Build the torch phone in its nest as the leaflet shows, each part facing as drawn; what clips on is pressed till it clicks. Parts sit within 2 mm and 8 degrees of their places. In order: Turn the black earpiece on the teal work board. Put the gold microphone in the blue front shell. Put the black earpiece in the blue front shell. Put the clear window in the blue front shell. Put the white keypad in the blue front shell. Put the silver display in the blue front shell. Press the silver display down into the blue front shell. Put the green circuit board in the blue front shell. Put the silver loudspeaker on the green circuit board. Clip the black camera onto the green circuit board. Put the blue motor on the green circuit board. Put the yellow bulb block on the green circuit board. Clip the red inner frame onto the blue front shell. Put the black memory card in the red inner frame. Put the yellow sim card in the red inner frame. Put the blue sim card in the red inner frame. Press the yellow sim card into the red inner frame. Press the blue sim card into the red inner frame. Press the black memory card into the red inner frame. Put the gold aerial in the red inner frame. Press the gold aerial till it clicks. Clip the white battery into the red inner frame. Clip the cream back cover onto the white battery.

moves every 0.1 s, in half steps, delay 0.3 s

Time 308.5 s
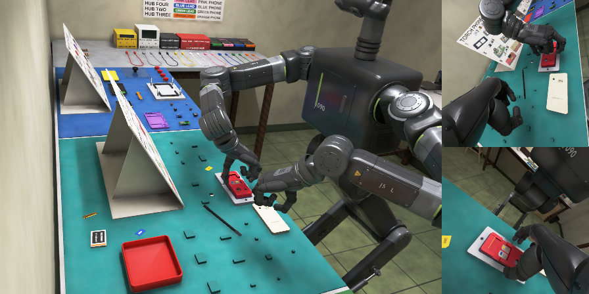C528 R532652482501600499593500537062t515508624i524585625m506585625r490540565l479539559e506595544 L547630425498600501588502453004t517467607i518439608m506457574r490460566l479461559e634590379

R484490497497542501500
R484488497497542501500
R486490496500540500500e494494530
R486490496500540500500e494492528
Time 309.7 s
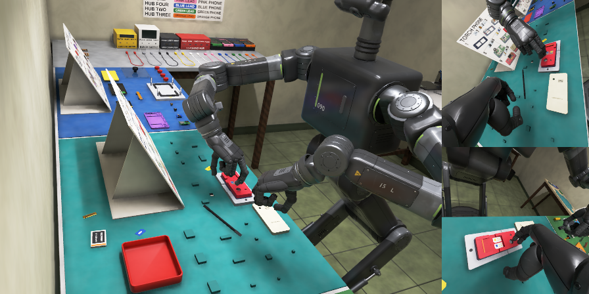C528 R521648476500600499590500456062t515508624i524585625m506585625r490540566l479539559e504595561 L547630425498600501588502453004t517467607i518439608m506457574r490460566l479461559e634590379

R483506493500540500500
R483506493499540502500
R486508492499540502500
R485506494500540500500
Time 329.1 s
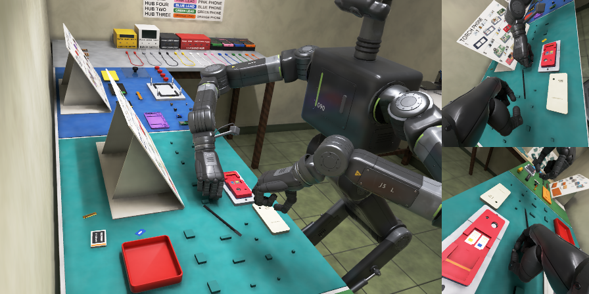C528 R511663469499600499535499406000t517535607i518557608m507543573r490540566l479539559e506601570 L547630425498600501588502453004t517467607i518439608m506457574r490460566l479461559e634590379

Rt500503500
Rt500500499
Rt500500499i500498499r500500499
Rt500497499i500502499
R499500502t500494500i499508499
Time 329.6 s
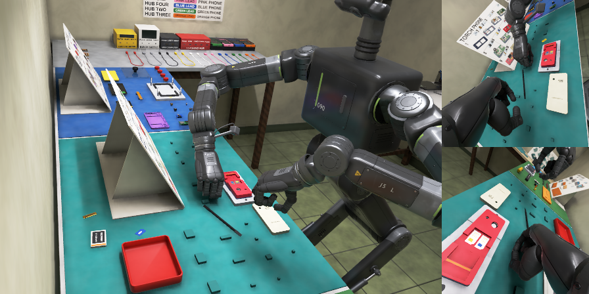C528 R511663469499600499535499406000t517539607i519552609m507543574r490540566l479539559e506601570 L547630425498600501588502453004t517467607i518439608m506457574r490460566l479461559e634590379

Rt501492500i499511500
Ri499509500r500500501
Rt500496500
hold
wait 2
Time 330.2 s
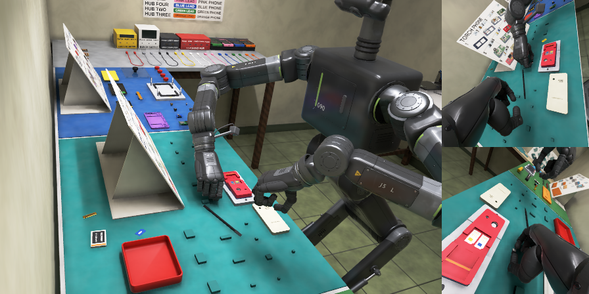C528 R511663469499600499535499406006t518532606i518562608m507544574r490540566l479539559e506601570 L547630425498600501588502453004t517467607i518439608m506457574r490460566l479461559e634590379

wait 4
R502500501
R502504501
R502506501
hold
R501504503
Ri499501501
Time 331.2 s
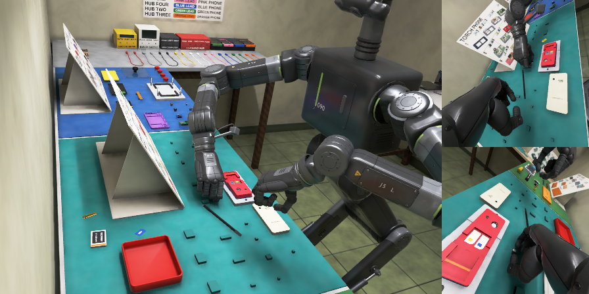C528 R511663469499600499535499406008t517530606i518563608m507544574r490540566l479539559e506601570 L547630425498600501588502453004t517467607i518439608m506457574r490460566l479461559e634590379

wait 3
Rt500504500i500497501
Rt500505500i500496501
hold
Ri500495500
Rt500498500i500499500
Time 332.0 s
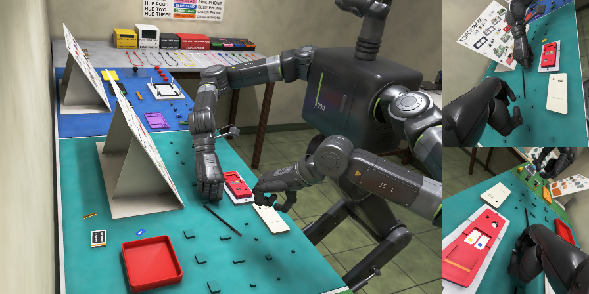C528 R511664469499600499535499406007t517531606i518563607m507544574r490540566l479539559e506601570 L547630425498600501588502453004t517467607i518439608m506457574r490460566l479461559e634590379

Rt500500499i500498499m500500499r500500498l500500499
Rm500500497r500500497l500500497
Rt501502499i501497499
R500506504m500500497r500500497
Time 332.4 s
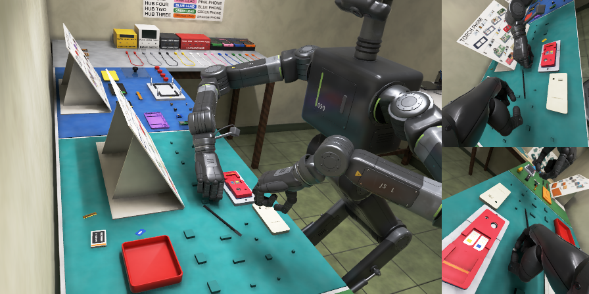C528 R511664468499600499535499406003t517534606i518560608m507544574r490540566l479539559e506601570 L547630425498600501588502453004t517467607i518439608m506457574r490460566l479461559e634590379

R500510504i500497500m500500497r500500497l501501498
R500514504i500498500m500500497l501501498
R500514504m500500497r500501497
Rm500500497l500501498
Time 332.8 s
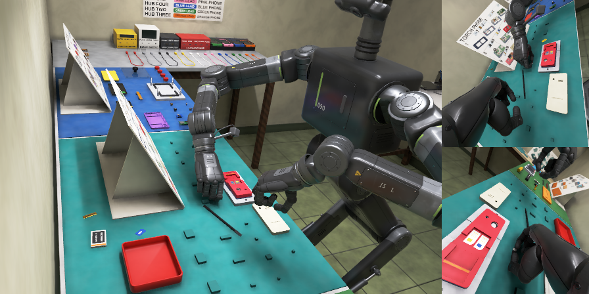C528 R511664468499600499535499406003t518534606i519559606m507544571r490540563l479539557e506601570 L547630425498600501588502453004t517467607i518439608m506457574r490460566l479461559e634590379

R500516504
hold
hold
hold
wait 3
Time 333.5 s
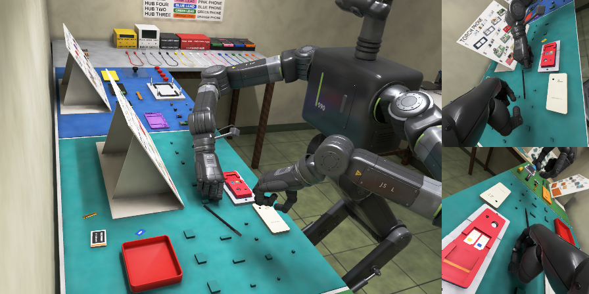C528 R511664468499600498535499406002t517534605i519559606m507544567r490541559l479541554e506602569 L547630425498600501588502453004t517467607i518439608m506457574r490460566l479461559e634590379

hold
Rt500503500i500497501
Rm500500501r500500501l500499501
Rm500500502
Rl500499502
Rr500500501
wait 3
R499506502
R500510504
Ri500498500l500500499
R500508504t500503498m500500499r499501499l500501499
R500506504t501503498m500500498r499501498l500501498
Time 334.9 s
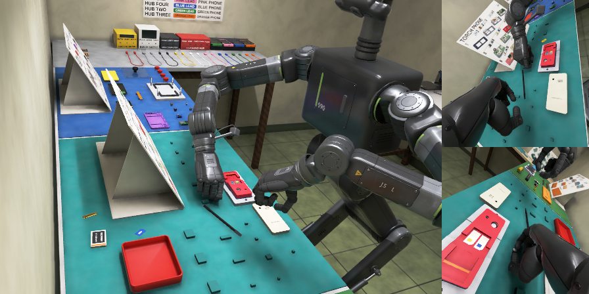C528 R511664468499600499535499406002t517534606i518558606m507544568r490541561l479540555e506602569 L547630425498600501588502453004t517467607i518439608m506457574r490460566l479461559e634590379

R500504504
Rt501502499i500499501
R500502504
R500500504
R500498504t500501499m500500501r500500501l501500501
R500498504
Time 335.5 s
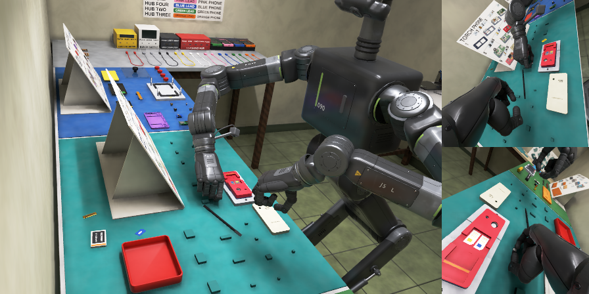C528 R511664468499600499535499406002t517534606i518559607m507544566r490542559l478541554e506602570 L547630425498600501588502453004t517467607i518439608m506457574r490460566l479461559e634590379

R500496504
Rm500500501l500499501
Rt500501500i500498499
R500498500m500500501r500499501
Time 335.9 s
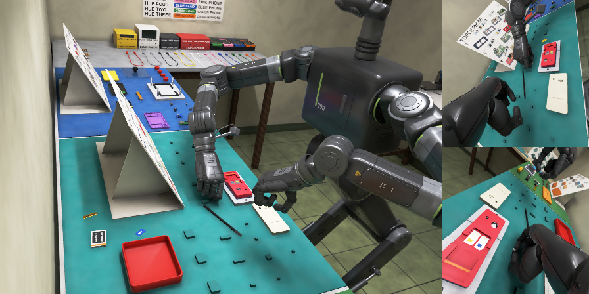C528 R511663469499600499535499406002t518534605i518559607m507544567r490542560l479541554e506601570 L547630425498600501588502453004t517467607i518439608m506457574r490460566l479461559e634590379

R501498503t500504502i500496501m499500507r500498506l500499505
Rt500504501
Ri500496501
Rt500503500i501496500
Rt500503500
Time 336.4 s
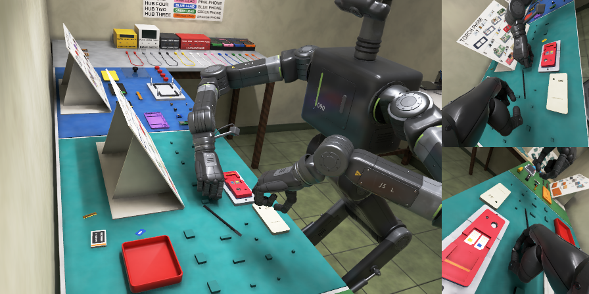C528 R511663469499600499535499406000t518537606i519555608m506543571r490540564l478539557e506601570 L547630425498600501588502453004t517467607i518439608m506457574r490460566l479461559e634590379

Rt500496500i499506499
R501496503t500490500i498512499
R499496502502500496500
R497496501506498487500
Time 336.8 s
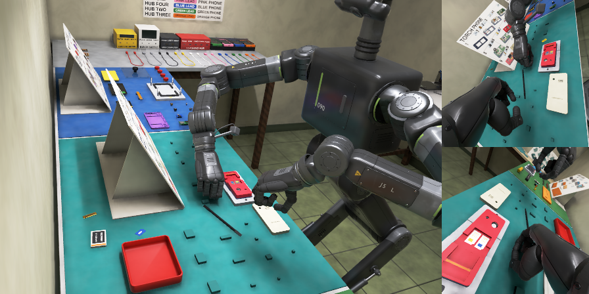C528 R511663469499600499535499406000t518540607i519552609m506543574r490540566l478539560e506601570 L547630425498600501588502453004t517467607i518439608m506457574r490460566l479461559e634590379

R498498499510496476500
R500498500513494471500
R500498500511496474500
R499498502506498485500
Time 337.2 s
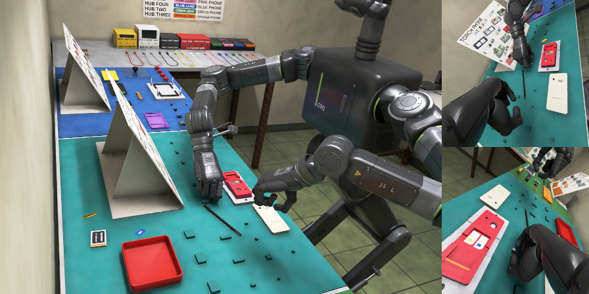C528 R511663469505600502536500407009t518530606i518564608m506544575r490540566l478539560e506601569 L547630425498600501588502453004t517467607i518439608m506457574r490460566l479461559e634590379

hold
hold
R501498503498500499500
R502498501498496499500
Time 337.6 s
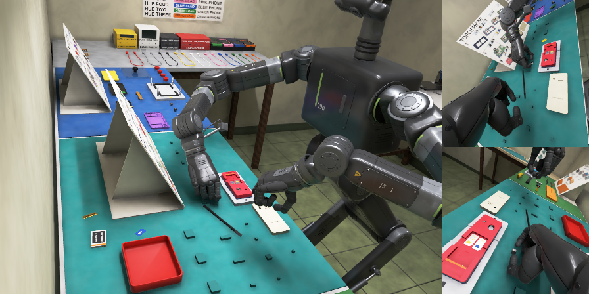C528 R512663469520598508538500408009t518530607i518564608m506544575r490540566l478539560e506603563 L547630425498600501588502453004t517467607i518439608m506457574r490460566l479461559e634590379

R504500500500494500500
R504502500500494500500
R502504501
R501504503
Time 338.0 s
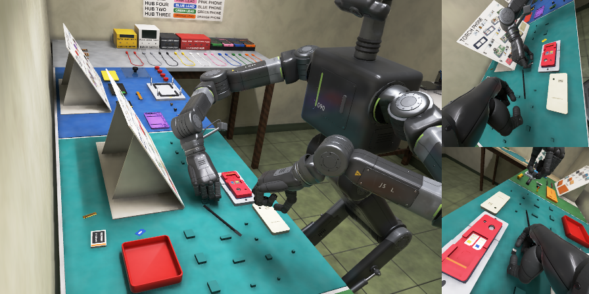C528 R513663469520598508540499408009t518530607i518564608m506544575r490540566l478539560e506603563 L547630425498600501588502453004t517467607i518439608m506457574r490460566l479461559e634590379

R501502503
R501502503
R501502503
hold
hold
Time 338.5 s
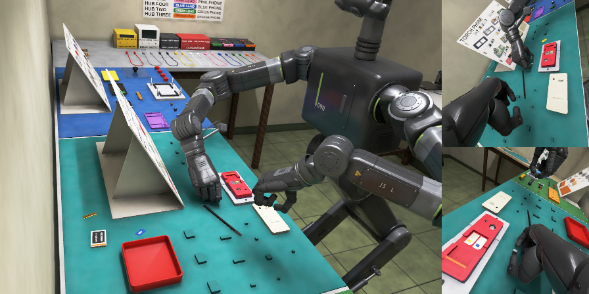C528 R513664469520598508541500409009t518530606i518564608m506544575r490540566l478539560e506603562 L547630425498600501588502453004t517467607i518439608m506457574r490460566l479461559e634590379

hold
hold
R501500503504500502500
hold
R502500501504500502500
R501500503
Ri500500501
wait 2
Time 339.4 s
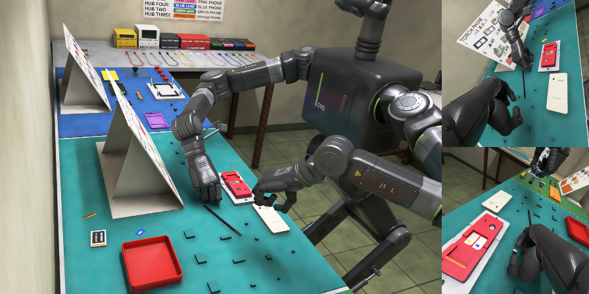C528 R513664469519598511541502409009t518530606i518564607m506544575r490540566l478539560e506603561 L547630425498600501588502453004t517467607i518439608m506457574r490460566l479461559e634590379

Rt500504500i500497500
Rt500505500i500495500
hold
Rt500503500i501495500
Ri501495500
R500502504t500498499i500499499m500500499
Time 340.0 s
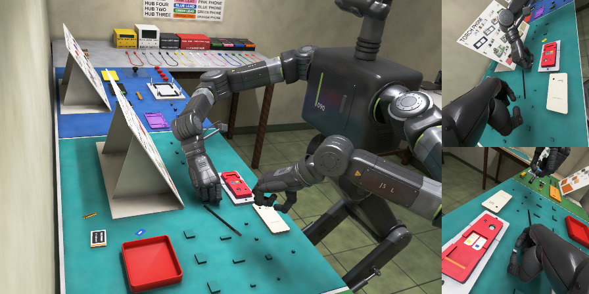C528 R513664469519598511541502409005t518532607i518562608m506543574r490540566l478539560e506603561 L547630425498600501588502453004t517467607i518439608m506457574r490460566l479461559e634590379

Rt500499499i500499499m500500498r500501498l501500498
Rt500501499i500498499m500500497r500500497
Rm500500497l501500497
Rm500500497r500500497
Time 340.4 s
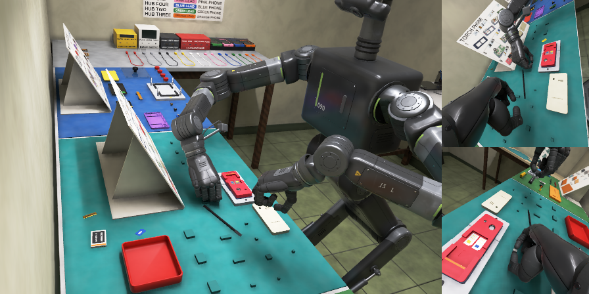C528 R513664469519598511541502409003t518534607i518559608m506543574r490540566l478539560e506603561 L547630425498600501588502453004t517467607i518439608m506457574r490460566l479461559e634590379

Rr500501498l500501498
R501498503i500497499
hold
R501500503
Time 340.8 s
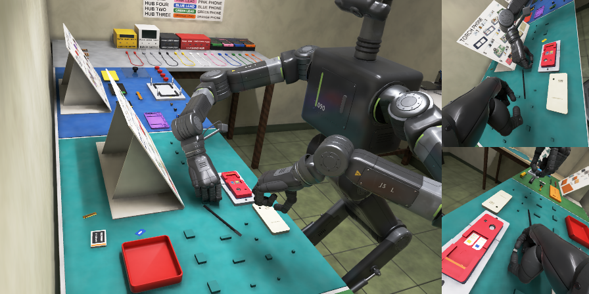C528 R513664469519598511541502409003t518533606i518559607m506543571r490540564l479539557e506603561 L547630425498600501588502453004t517467607i518439608m506457574r490460566l479461559e634590379

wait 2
R501498503
hold
R501496503
R501494503
hold
R499494502
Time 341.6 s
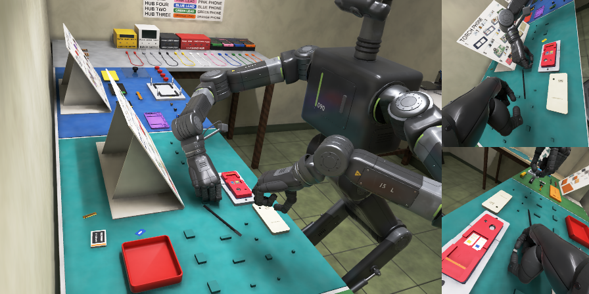C528 R513664469519598511541502409003t518533606i518559608m506543570r490541562l479540556e506603561 L547630425498600501588502453004t517467607i518439608m506457574r490460566l479461559e634590379

R499494502
hold
hold
hold
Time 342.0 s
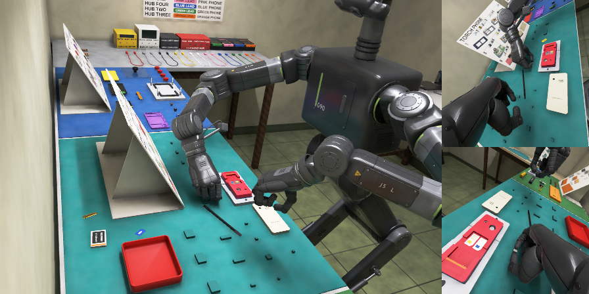C528 R513663469519598511541502409003t518533607i518559608m506543570r490541562l479540556e506602561 L547630425498600501588502453004t517467607i518439608m506457574r490460566l479461559e634590379

R504484506
R509470510
R512464518500504500500
R517470527500506500500
R519478532500506500500
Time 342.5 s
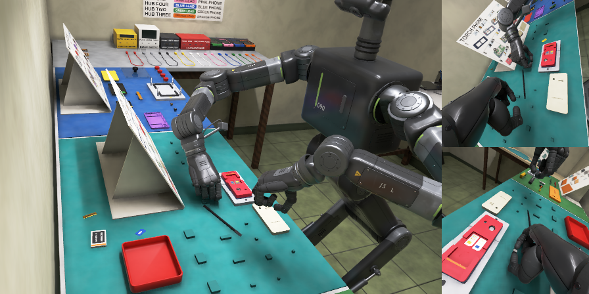C528 R513662469519598511541502409003t518533607i518559608m506543570r490541562l479540556e506602562 L547630425498600501588502453004t517467607i518439608m506457574r490460566l479461559e634590379

R520486535
R523492534
R524496534
R524496534
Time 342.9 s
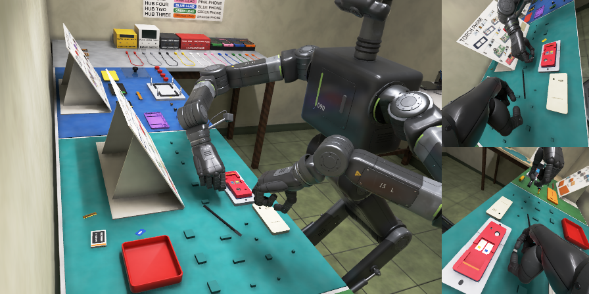C528 R516656474519598510539502408003t518533607i518559608m506543570r490541562l479540556e505600568 L547630425498600501588502453004t517467607i518439608m506457574r490460566l479461559e634590379

R524498536
R523498538e505492539
R524500536
R522502535
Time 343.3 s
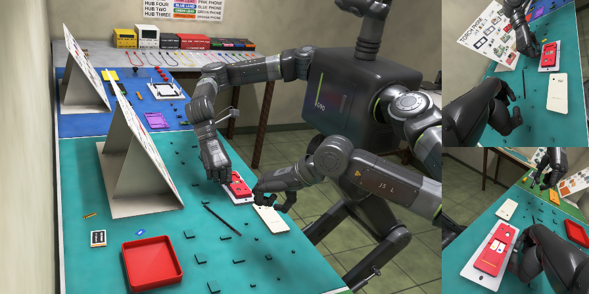C528 R520655480519598510538502408003t518533607i518559608m506543570r490541562l479540556e506599575 L547630425498600501588502453004t517467607i518439608m506457574r490460566l479461559e634590379

R521506533
R514506523
hold
hold
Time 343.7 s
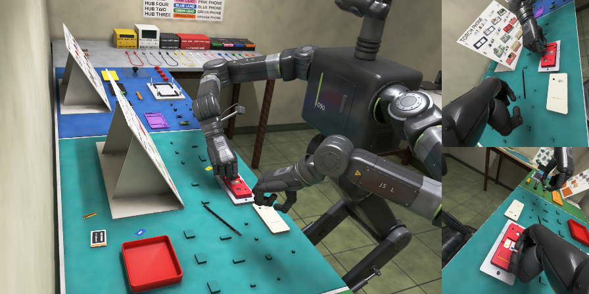C528 R525655487519598510538502408003t518533607i518559608m506543570r490541562l479540556e507598582 L547630425498600501588502453004t517467607i518439608m506457574r490460566l479461559e634590379

hold
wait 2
R500498500
hold
hold
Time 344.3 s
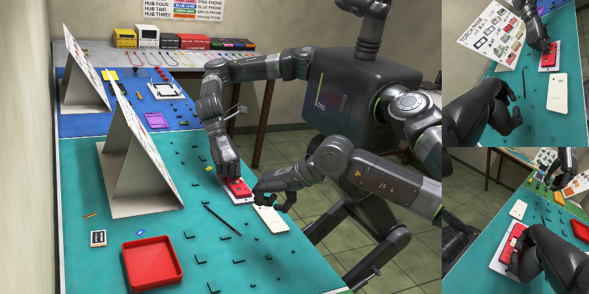C528 R527656489519598510538502408003t518533607i518559608m506543570r490541562l479540556e508599585 L547630425498600501588502453004t517467607i518439608m506457574r490460566l479461559e634590379

hold
R499500502
R501502503
R502504501
R502504501
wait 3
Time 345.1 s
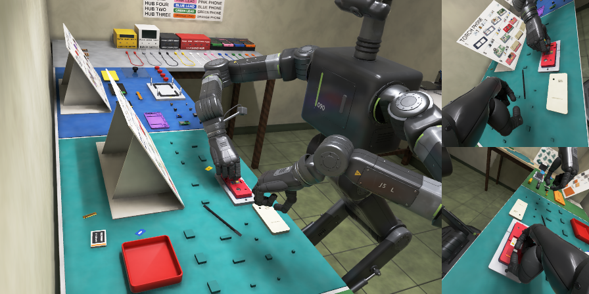C528 R527657489519598510538502408003t518533607i518559608m506543570r490541562l479540556e508599584 L547630425498600501588502453004t517467607i518439608m506457574r490460566l479461559e634590379

R499500502
hold
R501500503
R501500503
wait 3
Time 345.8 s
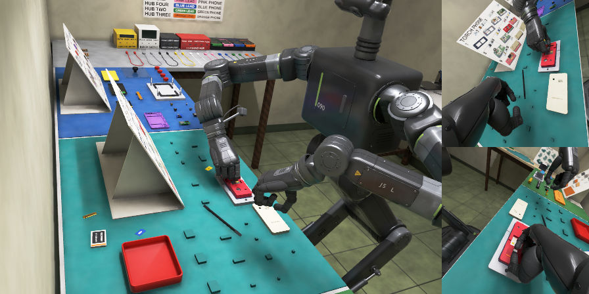C528 R527658489519598510538502408003t518533607i518559608m506543570r490541562l479540556e508599584 L547630425498600501588502453004t517467607i518439608m506457574r490460566l479461559e634590379

hold
R501498503
hold
hold
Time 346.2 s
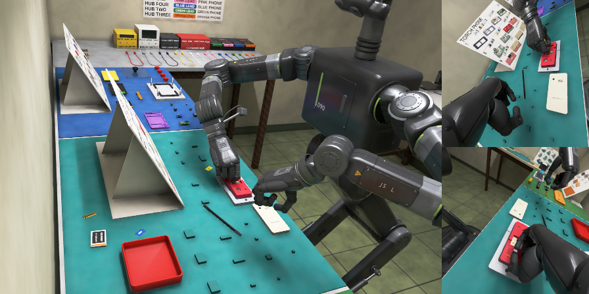C528 R527658489519598510538502408003t518533607i518559608m506543570r490541562l479540556e508599584 L547630425498600501588502453004t517467607i518439608m506457574r490460566l479461559e634590379

R501498503498502499500
hold
hold
Rt500501499i500499500
Rt500500499i500500501
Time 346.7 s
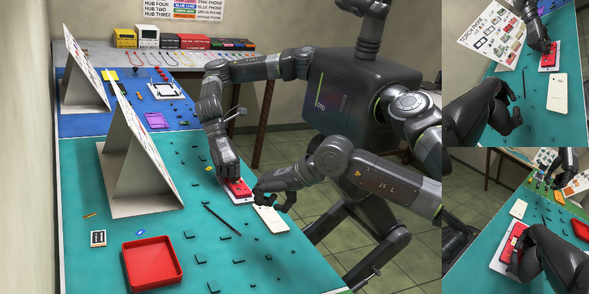C528 R527658490519598510538502407003t518533607i518559608m506543570r490541562l479540556e508599585 L547630425498600501588502453004t517467607i518439608m506457574r490460566l479461559e634590379

Rt500499500i500501500
Rt500498500i500502499
Rt500496500i499504499
Rt500493501i499508500m500500502r500500502l500500502
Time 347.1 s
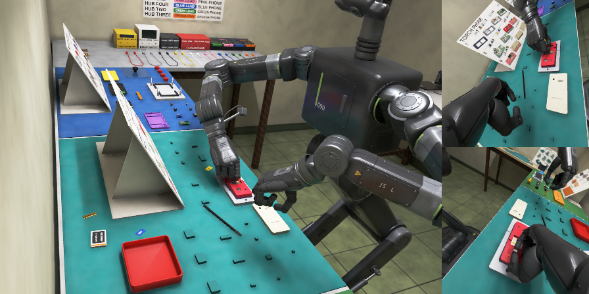C528 R527658490520598510537502407003t518533606i518559608m506543570r490541562l479540556e509599585 L547630425498600501588502453004t517467607i518439608m506457574r490460566l479461559e634590379

Rt500495500
Rm500500502r500500502
Rm500500503r500500502l500500502
Rr500500502
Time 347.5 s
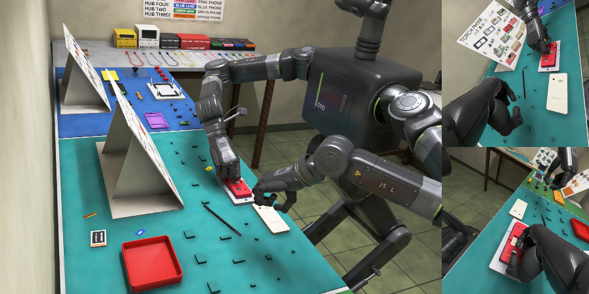C528 R527658490520598510537502407012t518528607i518565608m506543570r490541563l479540557e509599585 L547630425498600501588502453004t517467607i518439608m506457574r490460566l479461559e634590379

hold
R500496500l501499501
hold
R499496502
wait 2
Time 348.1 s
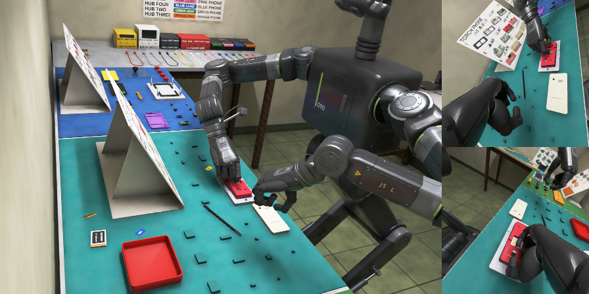C528 R527658489520598510537502407014t518526606i517568608m506543574r490541566l478540559e509599585 L547630425498600501588502453004t517467607i518439608m506457574r490460566l479461559e634590379

hold
R490490513500492500500t499501500i500499500
R478484525500484500500t500503499i501497499m500500499r500500499l500500499
R470486535500476500500t500501500i500499500m500500501r500499500l499500500
R467494536500472500500t500503499i500497499m500500499r500500499l500500499
